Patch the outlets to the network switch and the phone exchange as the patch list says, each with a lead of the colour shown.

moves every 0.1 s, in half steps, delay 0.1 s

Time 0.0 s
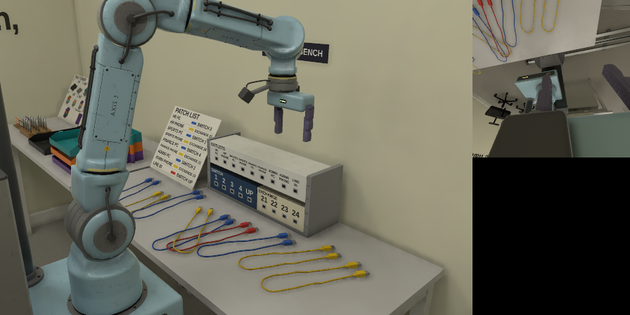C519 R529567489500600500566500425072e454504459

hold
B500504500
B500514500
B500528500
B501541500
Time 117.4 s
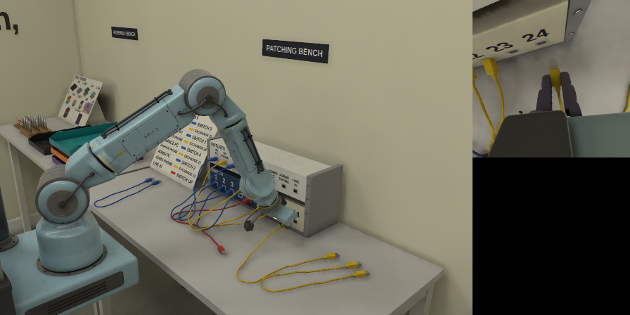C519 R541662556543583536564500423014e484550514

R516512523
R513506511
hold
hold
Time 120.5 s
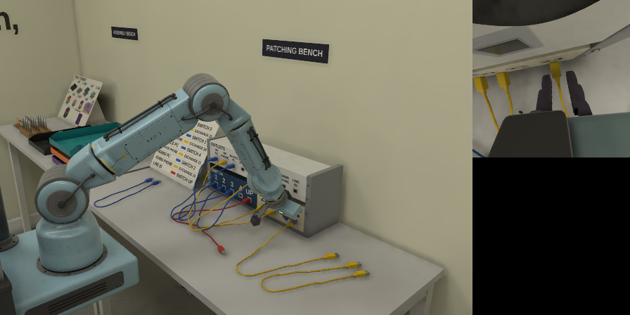C519 R546657559543583536564500423022e484550512

R546492443500520500500
R559504428500520500500
R564510419500520500500
R562514417500522500500
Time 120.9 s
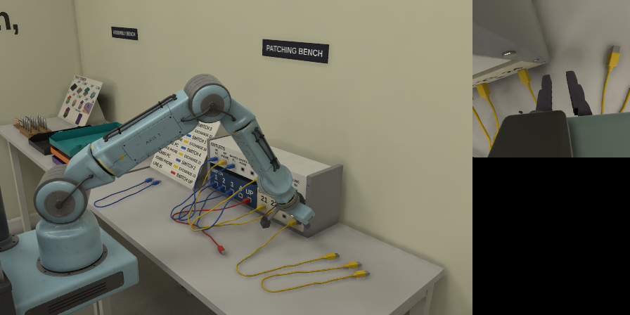C519 R558657544548583529552500414022e488552504

R561514421500524500500
R563516423500524500500
R565514423500522498500
R563514421500522500500
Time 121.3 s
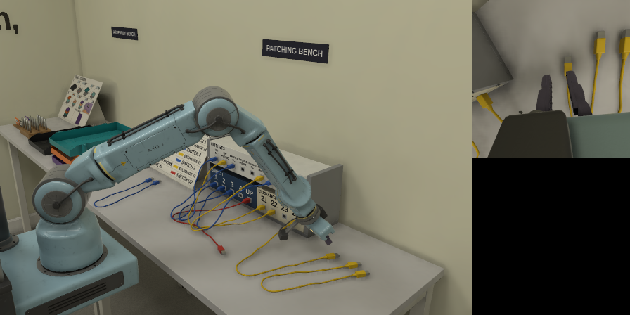C519 R572660526552583520536500407022e493559497

R555512434500520500500
R544512449500516500500
R528508468500510500500
R511502485
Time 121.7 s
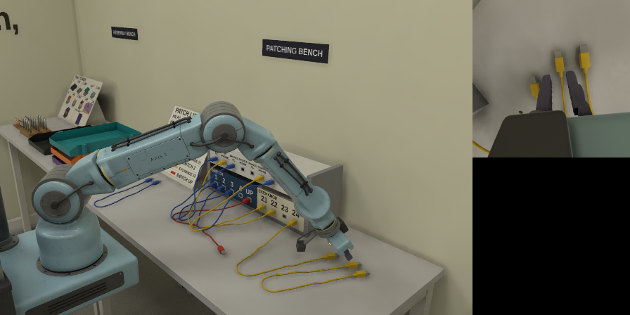C519 R582663515554583514524501403022e496565493

hold
R500500500
hold
R506510504498500498500
R513526511
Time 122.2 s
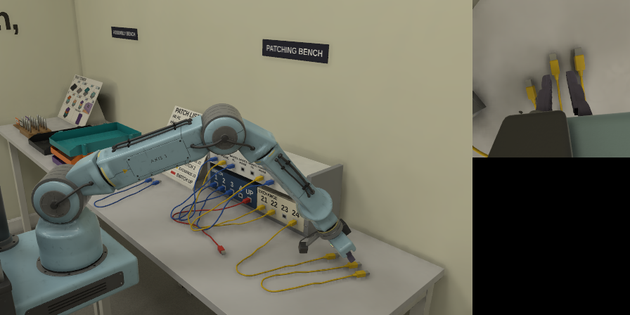C519 R582663514554583514524500403022e496566493

R515536515
R513534507
R508522501
hold
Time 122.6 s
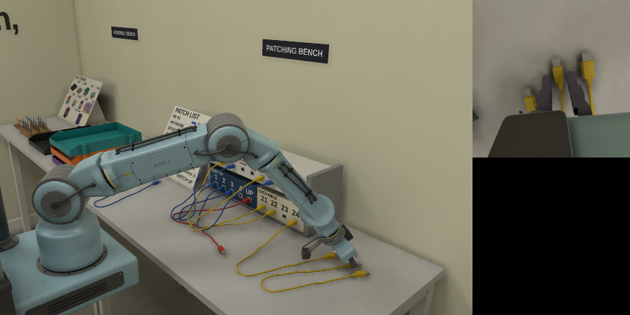C519 R585670516555583513524499403022e499573495

hold
R500500500500500500486
hold
hold
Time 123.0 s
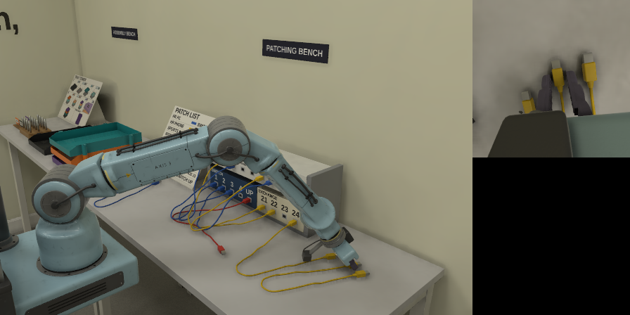C519 R585671516555583513524499403020e499574495

hold
hold
hold
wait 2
R498494500
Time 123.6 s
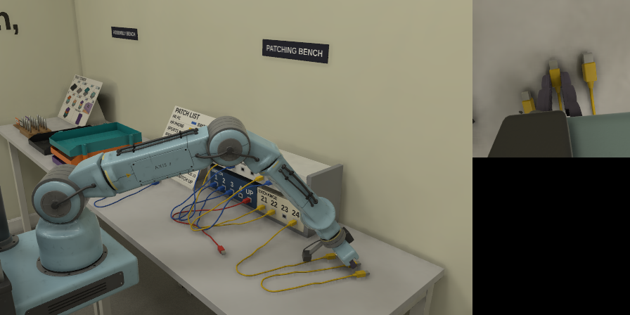C519 R585671516555583513524499403014e499574495

R494468502
R486440503500498500500
R468418506500492500500
R451416510500486500500
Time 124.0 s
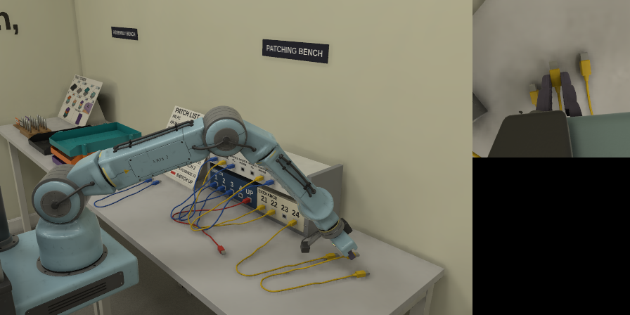C519 R583662517555583514525499403014e497567495

R432430525500484500500
R419450542500482502500
R417464548500480502500
R415468552500480500500
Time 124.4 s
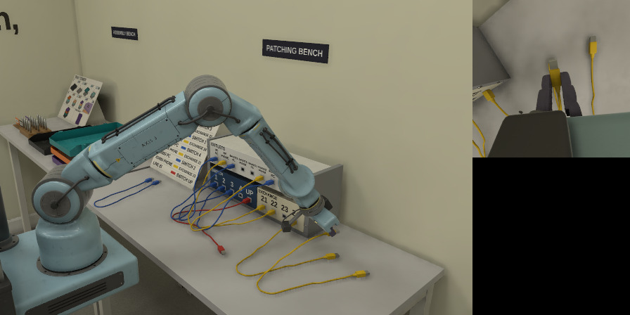C519 R565647525552583522539500408014e485546493

R416478558500482500500
R416486564500482502500
R420498566500482502500
R423508570500480500500
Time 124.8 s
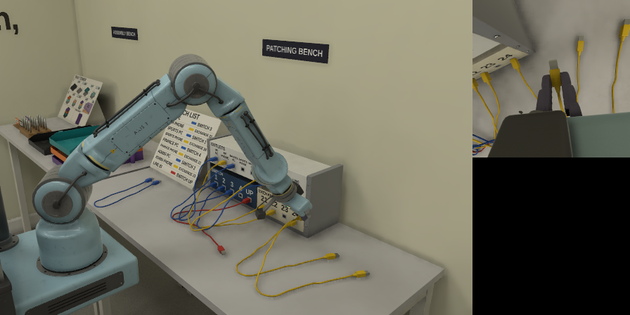C519 R547643538548583529551500414014e477537500

R427516575500480500500
R435522579500482500500e481500568
R452538580500486500500
R467558579500488500500
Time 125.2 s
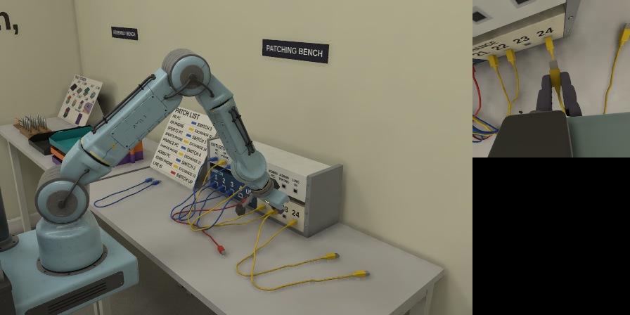C519 R533649555544583535562500422014e474537515

R498566562500492500500
R521562545500496500500
R526544534
R524524526
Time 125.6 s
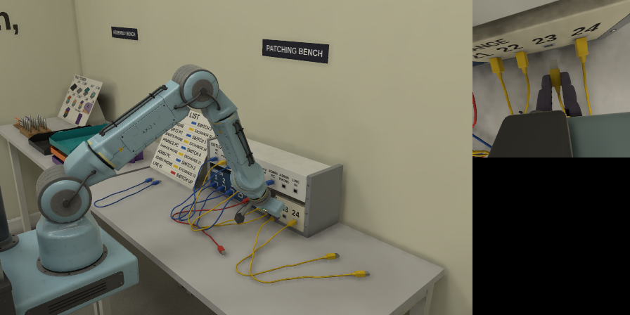C519 R535662566542583537566500425014e479549524

R513508513
hold
R500498500
hold
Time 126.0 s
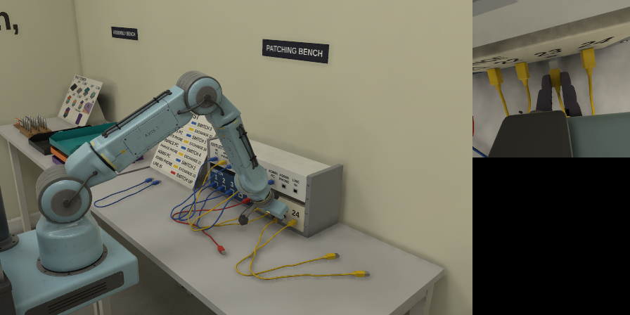C519 R537662568543583537565500424014e480551525

hold
R502500502
R502500506
R505500508
R509500509
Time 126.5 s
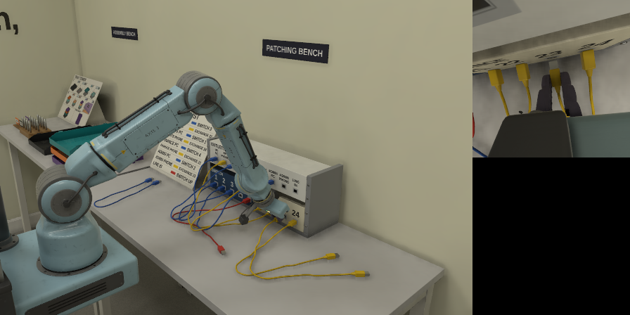C519 R537663569543583536565500424014e480551526

R513500511
R515500513
R515500515
R513500515
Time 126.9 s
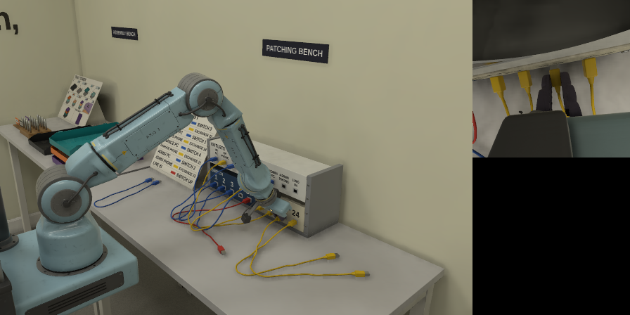C519 R539663571542583536565500424014e481553526

hold
hold
R500500504
R496500498
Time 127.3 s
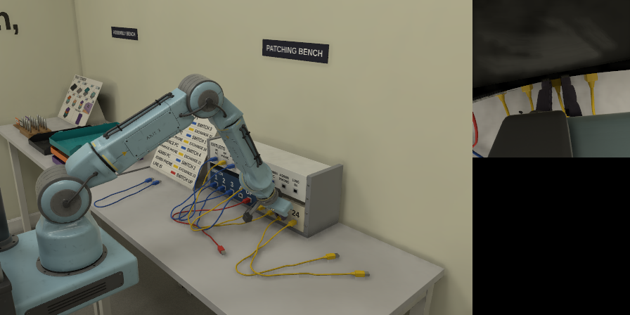C519 R540663571542583536565500424014e481553526

hold
hold
R494498498500500500515
R494498498500500500508
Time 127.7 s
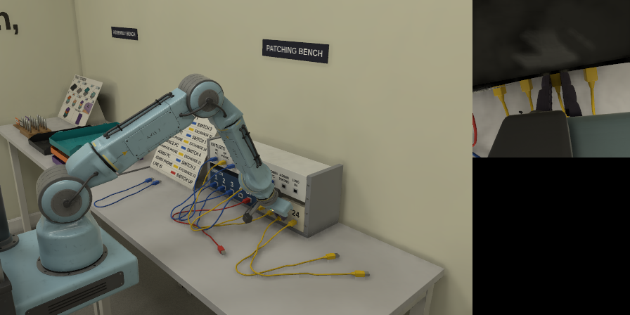C519 R540663571543583536565499424014e480553526

hold
hold
hold
R498500502
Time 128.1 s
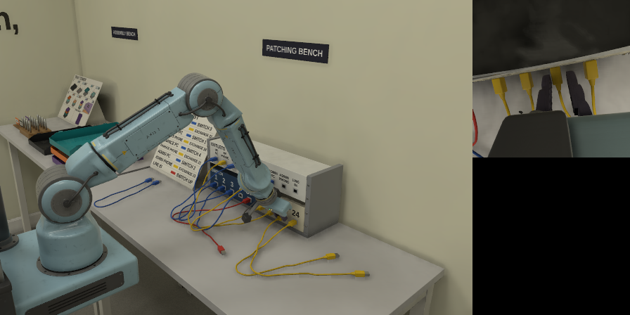C519 R539662571543583536565499424022e480552526

R494496502500500500503
R488480495
R483468487500502500500
R485474487498514502500
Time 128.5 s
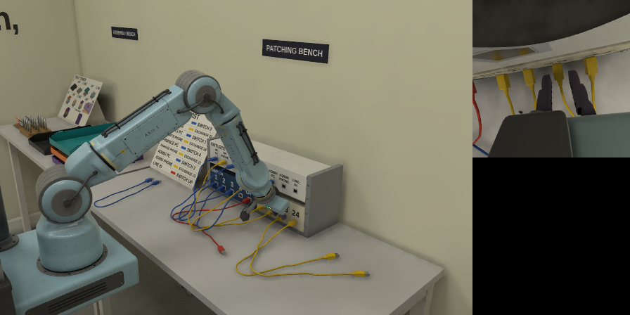C519 R537659571543583536565499424025e479550526

R485486489498528504500
R483494487498534504500
R476496480500536502500
R470500476500536502500
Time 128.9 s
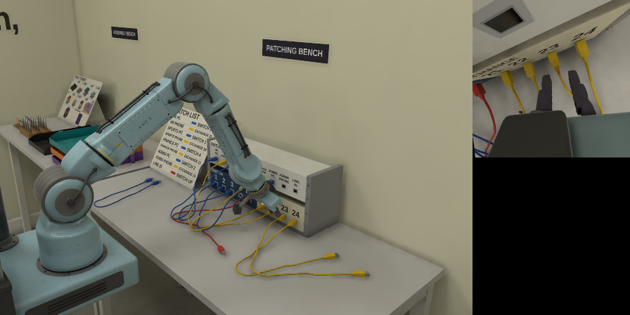C519 R533656567548584525545500411025e468545536

R464502472500536504500
R464506472500536504500
R468508474500534502500
R468506474500534502500
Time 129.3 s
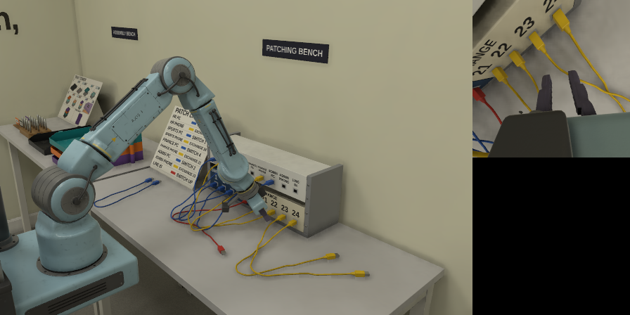C519 R525657561551585512520502402025e459544545

R470504472500534504500
R470504474500534504500
R468506476500534504500
R468504478500536504500
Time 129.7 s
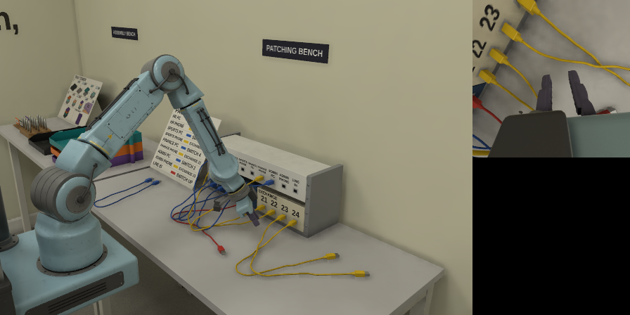C519 R518658555551586499494503400025e451544553

R470504478500536504500
R470506478500534504500
R468508478500534504500
R466508478500534504500
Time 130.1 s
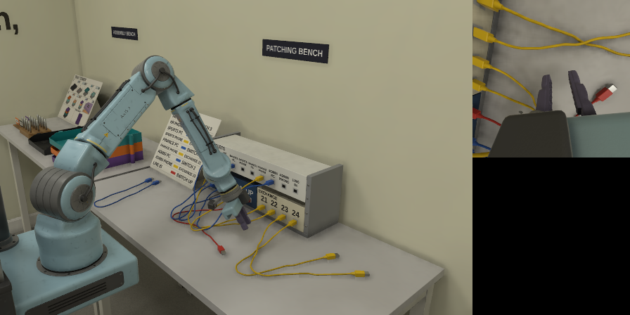C519 R512659550546588487467503406025e443547560

R466508476500534502500
R468506476500534502500
R468506478500536504500
R467506480500536504500
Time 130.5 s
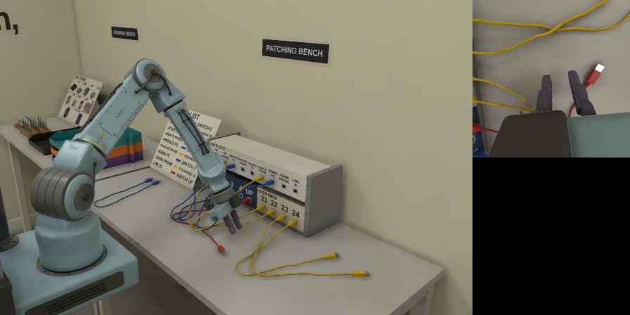C519 R504661545539589476443503418025e436550566

R467506480500534504500
R468506478500532504500
R468504476500534504500
R468504478500534504500
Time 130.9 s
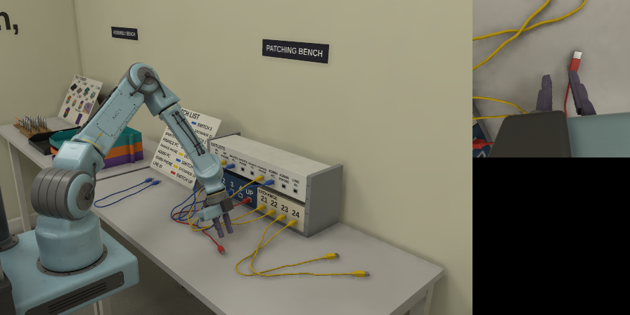C519 R497662540529590467424501435025e431554570

R473506480500530504500
R485504487500518502500
R494502496
hold
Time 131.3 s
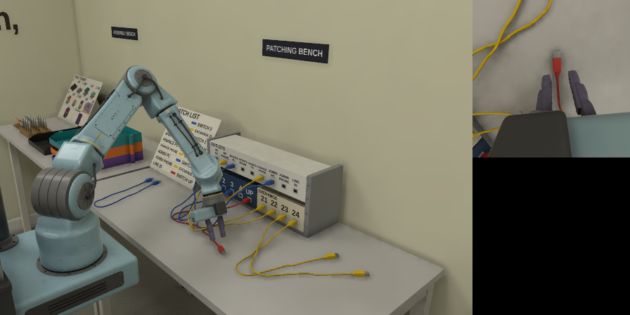C519 R493663538522590464415500448025e430555571

hold
R507520491500498500500
R515538487500496500500
R511540489
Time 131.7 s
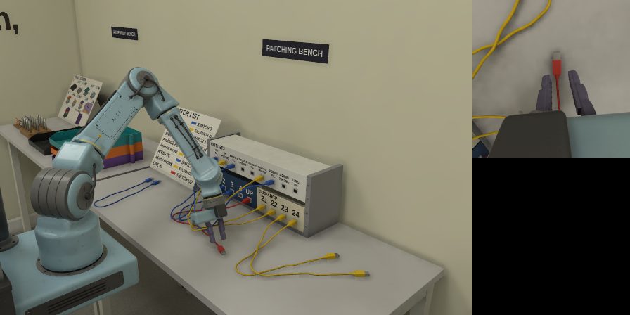C519 R494666537523590464415500447025e431556571

R504528494500500500494
R500516494
R498504496
hold
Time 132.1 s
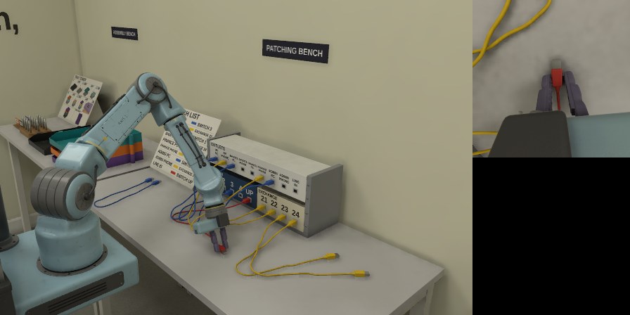C519 R495671535523590464416500446019e437560571

hold
R500500500500500500489
R500500500
hold
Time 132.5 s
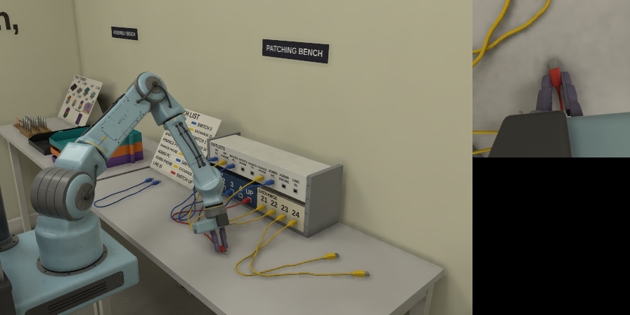C519 R495671535523590464416500446014e437560571

hold
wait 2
R500496500
R502476500
R504454500500496500500
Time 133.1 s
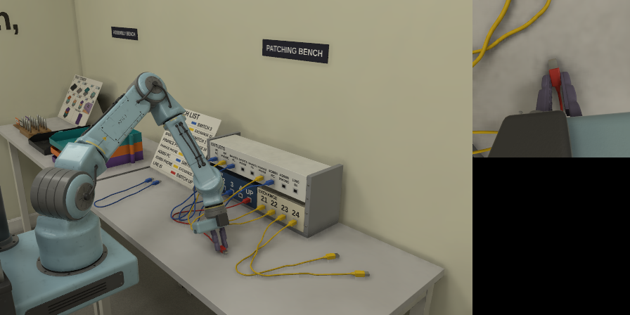C519 R495670535523590464416500446014e436558571

R508452501500486500500
R514464501500474500500
R518468501500468500500
R518468501500466500500
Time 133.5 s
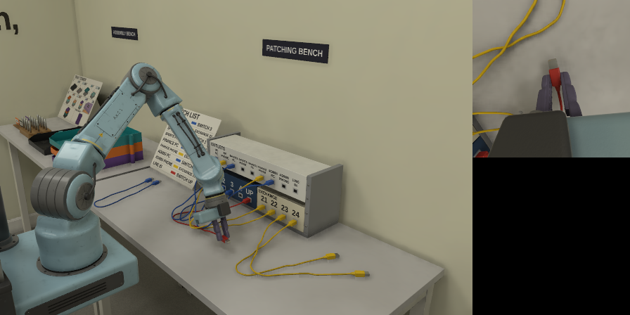C519 R497661535528590467424500435014e435549565

R520470503500464500500
R520476503500464500500
R522476504500464500500
R525476506500464500500
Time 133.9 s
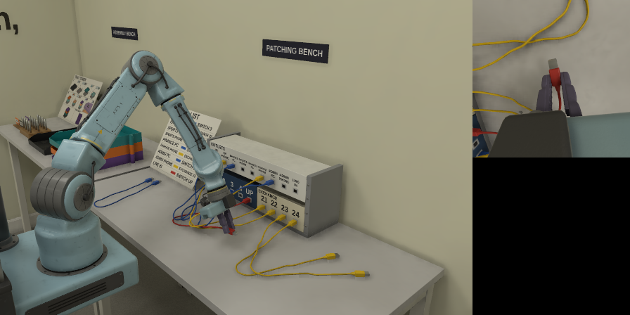C519 R501655536535591476444500417014e439540557

R527474508500466500500
R529472510500466500500
R533470514502464500500
R533472514502464500500
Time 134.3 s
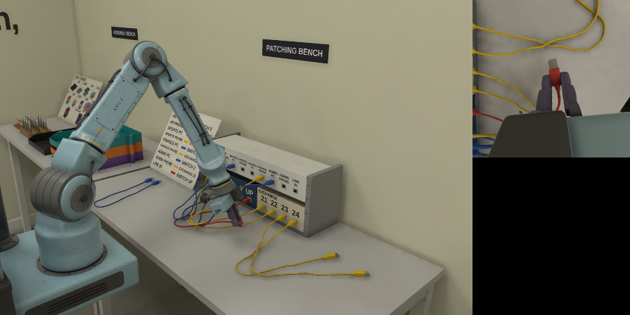C519 R507649538540591486469500405014e443533546

R533472516500464500500
R533472518500464500500
R533472516500466500500
R537470517500464500500
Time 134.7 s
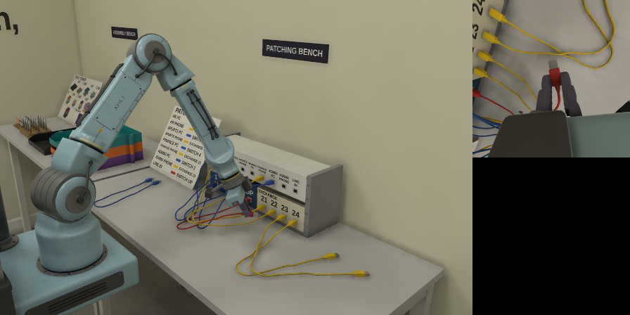C519 R515642541542591498496500400014e449528536

R535472520500464500500
R536476522500464500500
R536478522502466500500
R533482520502464500500
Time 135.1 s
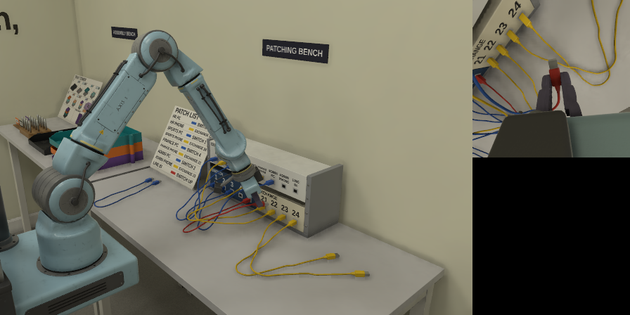C519 R523637546541591509523499403014e455526524

R531488520500464500500
R534492522500466500500
R538494527500464500500
R540496529500466500500
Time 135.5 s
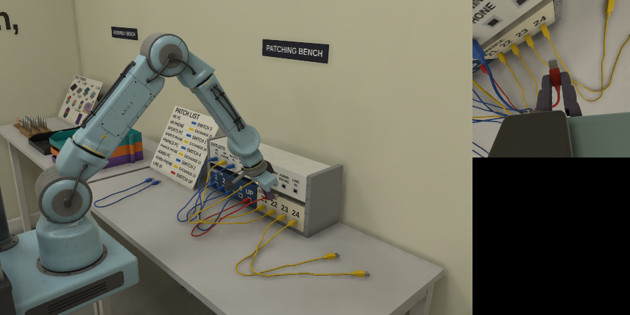C519 R530634551537591520548499412014e464528514

R540504533502470500500
R541512535502476500500
R534514530500488500500
R524512526500496500500
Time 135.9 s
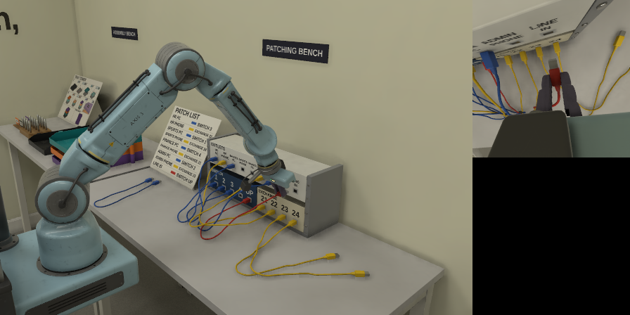C519 R539635558532591528565500424014e473535510

R511508513
hold
hold
hold
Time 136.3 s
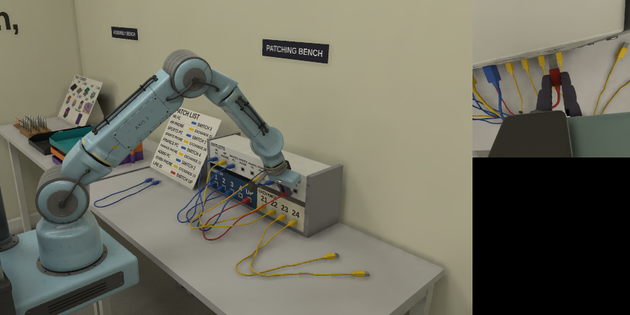C519 R542637560532590528566500425014e474537512

R506498502
R510498501
R510500501
R506500502
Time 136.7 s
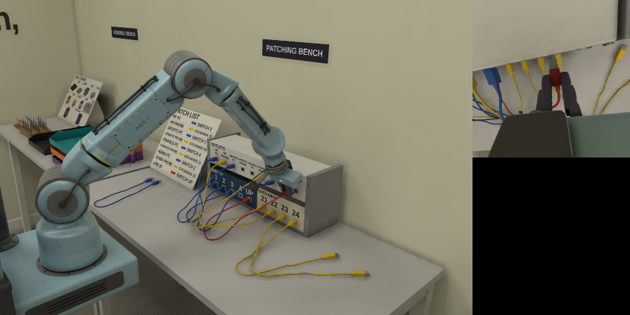C519 R543636561532590528566500425014e475537512

R508500505
R511498509
R515498511
R519496513
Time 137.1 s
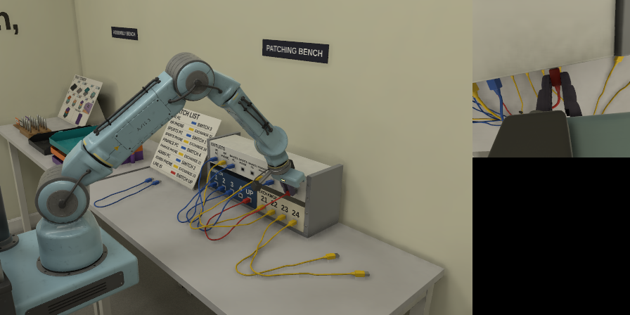C519 R545636562532591528566500424014e476539513

R519496513
R519496513
hold
hold
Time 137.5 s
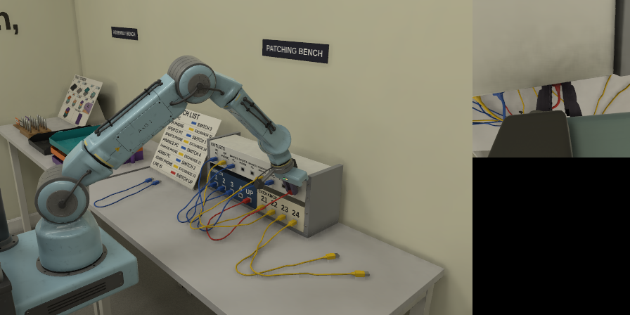C519 R547636563531591527565500424014e477541514

R506496504
R500496498
hold
hold
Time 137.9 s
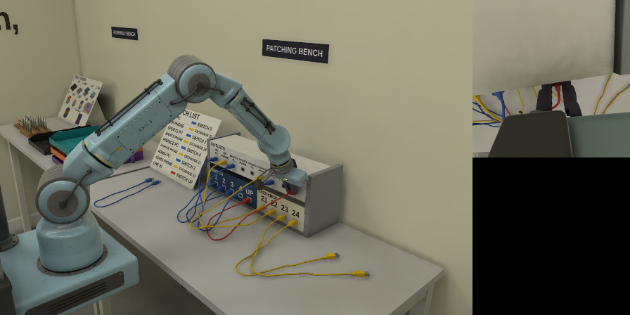C519 R547636563532591528566500425014e477540513

R500496498500500500515
R500496498500500500508
hold
R500498498
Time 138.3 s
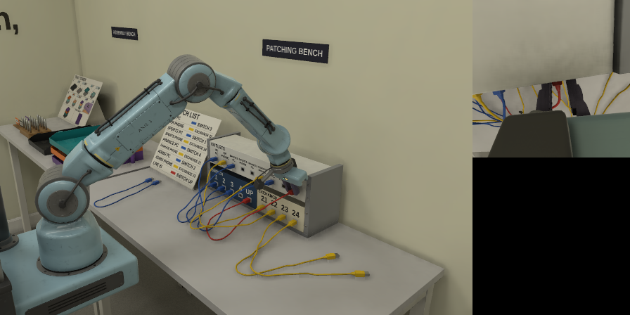C519 R546636563532591528566500425022e477540513

hold
R498498500
R494492500
R492474495500502498500
R495462484500506498500
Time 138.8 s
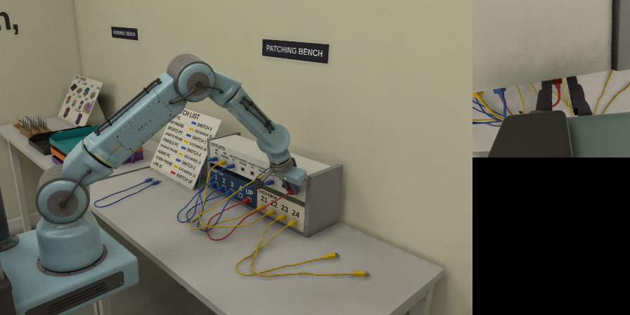C519 R546634563532591528565500424022e475538513

R512476469502514498500
R533502456502522498500
R548526438502524496500
R555540428502526494500
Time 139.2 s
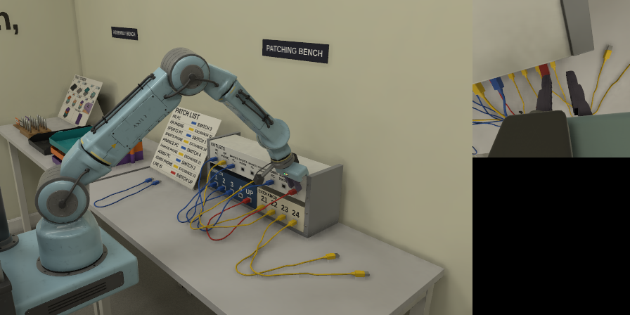C519 R550631555537590524556499417022e475537511

R558548420502528494500
R560554416502530494500
R558554416502530494500
R558554418504530494500
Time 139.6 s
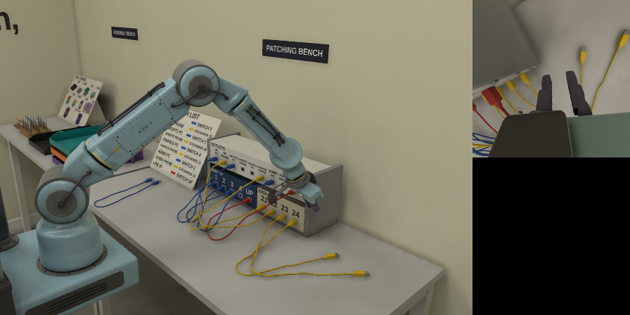C519 R563642537546588516536499407022e483546508

R554550420501528492500
R554548418501528492500
R557546422502530494500
R560546420502530494500
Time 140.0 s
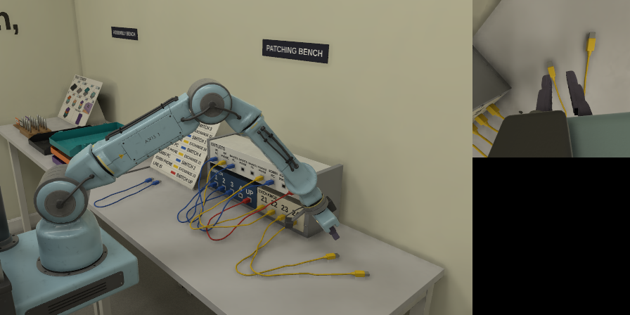C519 R576654519553585507515499401022e490557506

R551542432502524494500
R538534449502518496500
R520518474500510498500
R505506492
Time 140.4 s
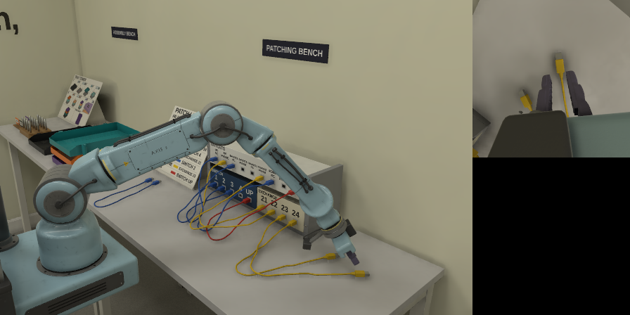C519 R586662506556583499498500400022e495567504

hold
hold
R502522504
R504544506502502500500
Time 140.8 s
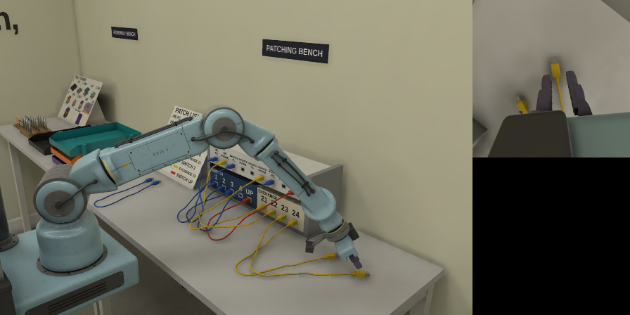C519 R586662505556583498498500400022e496569504

R508544503
R508528499
R506514500
hold
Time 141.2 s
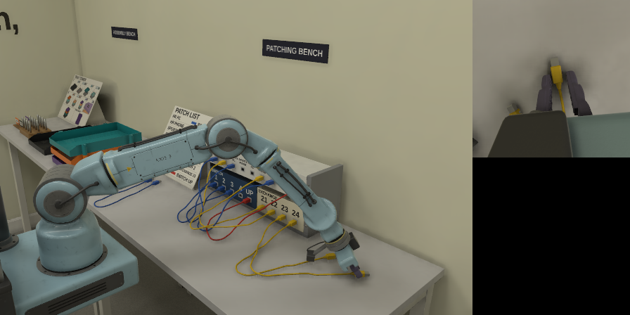C519 R588671506556583499497500400022e498575504

R500500500
R500500500500500500486
hold
hold
